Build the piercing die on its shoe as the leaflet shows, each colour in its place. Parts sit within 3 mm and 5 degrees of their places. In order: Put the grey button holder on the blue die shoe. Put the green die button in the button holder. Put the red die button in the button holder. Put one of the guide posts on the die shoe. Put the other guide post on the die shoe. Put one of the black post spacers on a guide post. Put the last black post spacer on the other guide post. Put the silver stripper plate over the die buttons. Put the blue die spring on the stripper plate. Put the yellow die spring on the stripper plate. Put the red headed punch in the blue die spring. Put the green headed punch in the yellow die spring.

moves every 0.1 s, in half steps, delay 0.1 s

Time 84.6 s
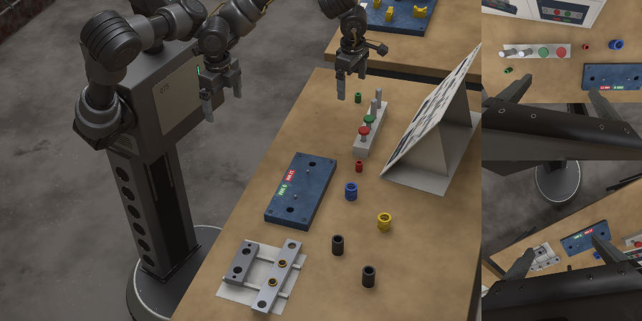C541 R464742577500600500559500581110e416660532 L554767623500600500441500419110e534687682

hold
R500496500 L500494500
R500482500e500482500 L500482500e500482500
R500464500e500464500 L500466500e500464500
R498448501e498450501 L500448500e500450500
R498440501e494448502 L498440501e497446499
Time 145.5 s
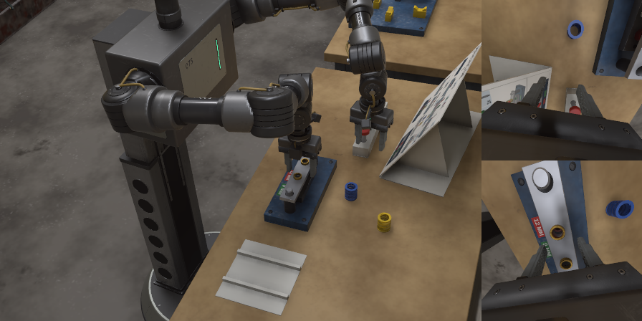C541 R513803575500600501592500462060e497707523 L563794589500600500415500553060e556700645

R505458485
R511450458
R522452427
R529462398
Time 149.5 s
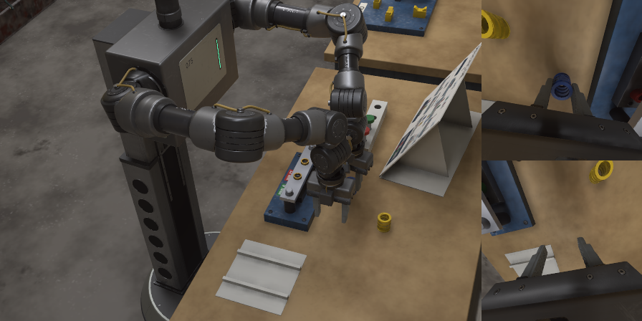C541 R529794523500600501592500462060e480699495 L547812569500600500414500552035e550714624

L437412528500488500500e504436524
L424418533500488502500e496428517
L413428539500490502500e491426514
L407440541502490501500e490438509
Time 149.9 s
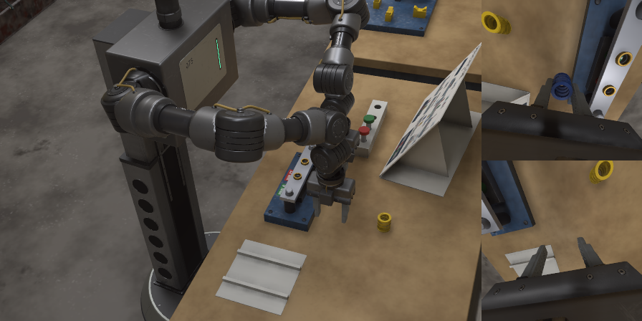C541 R529794523500600501592500462060e480699495 L536796574501600499411501546035e550702628

L409462540502490501500e490464500
L420486536502490501500e492486492
L443508526500492502500
L470524513
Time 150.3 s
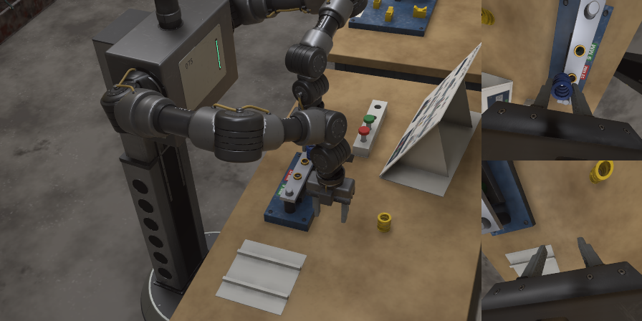C541 R529794523500600501592500462060e480699495 L520788581501600500408501540035e549694629

L491524504
L498516500
hold
hold
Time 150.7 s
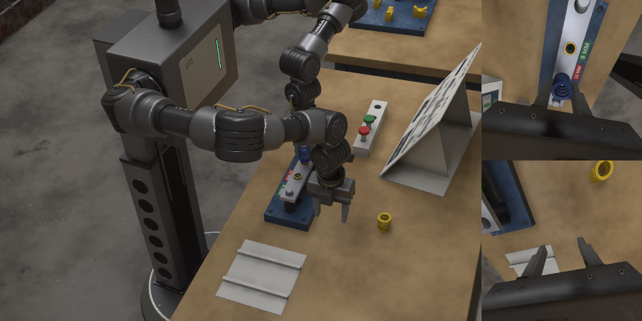C541 R529794523500600501592500462060e480699495 L516791583500600500407500538035e549697628

hold
L500504500
L499510502502500500500
L499514502
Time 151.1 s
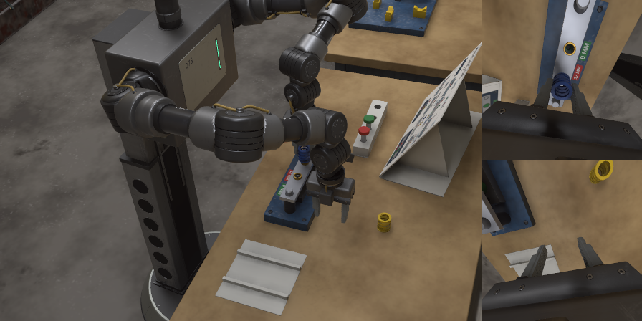C541 R529794523500600501592500462060e480699495 L516792583500600500407500538035e549697628

L499512502
L500512500
L500512500
L500510500
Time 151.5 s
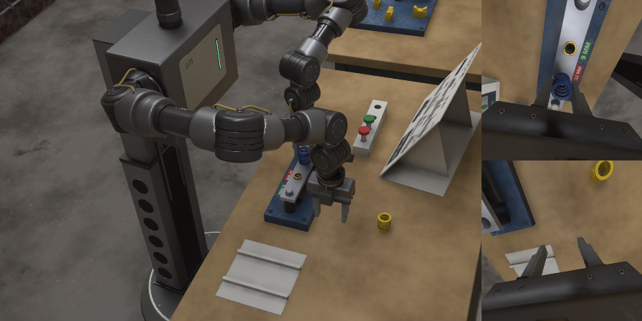C541 R529794523500600501592500462060e480699495 L516794583500600501407500538035e549699627

hold
hold
L500502500500500500523
hold
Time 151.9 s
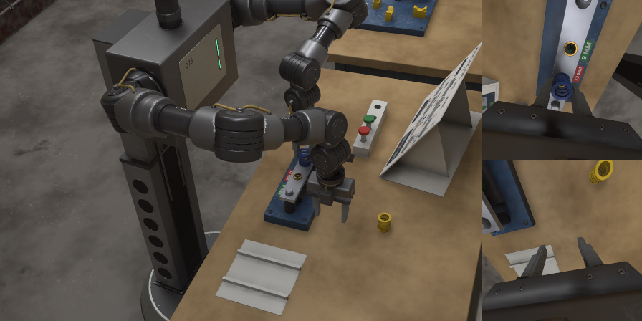C541 R529794523500600501592500462060e480699495 L516795583500600501407500538035e549700626

hold
hold
R502498501 L498496500
R512490505502500500500 L498484500
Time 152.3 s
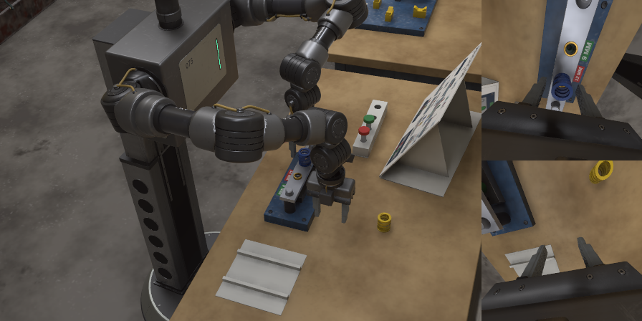C541 R529794523500600501592500462060e480699495 L516796583500600501407500538058e549700626

R525482510506500499500 L500470500
R550482521509500496500 L505458505
R575490531511500495500 L515454513
R596506541515500494500 L538462530
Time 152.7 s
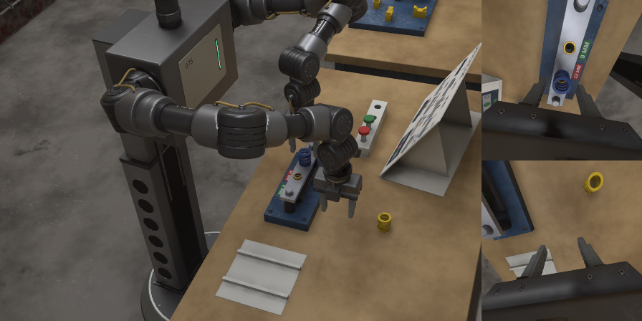C541 R535791525502600505592500462060e481699497 L516790583500600501407500538058e549697628

R610520546517500492500 L561474547
R614536547517500492500 L581488563e533486593
R609548544517500492500 L591496569e530492598
R587558537515500492500 L593502570e529498602
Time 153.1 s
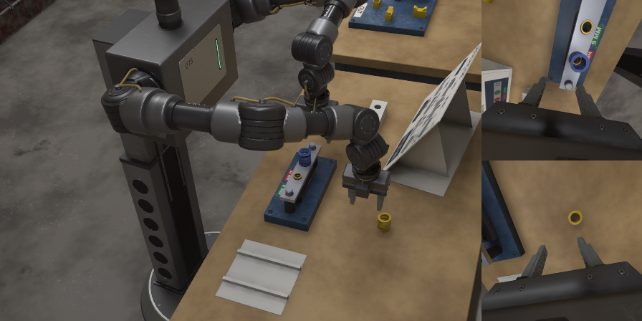C541 R555796533505599515592501462060e491706511 L528785592500600501407500538058e553693640

R562564526513500493500 L591506571e523504597
R534558514509500494500 L591512571500500498500
R515546505 L591518569
R504526499 L589524569
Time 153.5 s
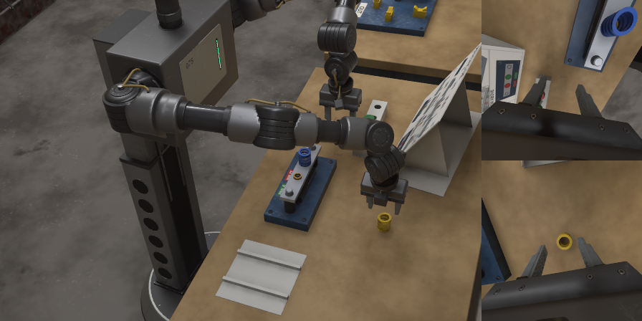C541 R566807538509597523593501462060e498719525 L546787606500600500407500538058e557693658

L584530566500500500500
L571538557
L555544542
R500500500502500500500 L532542523e504520518
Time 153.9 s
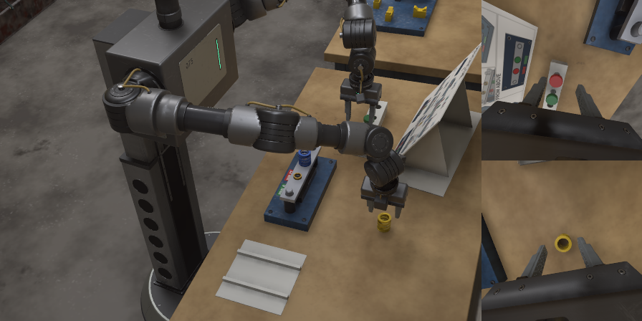C541 R566809538509597523592500462060e498722525 L561793617500600500407500538058e559698672

R500500498 L514534509
L502520501
hold
hold
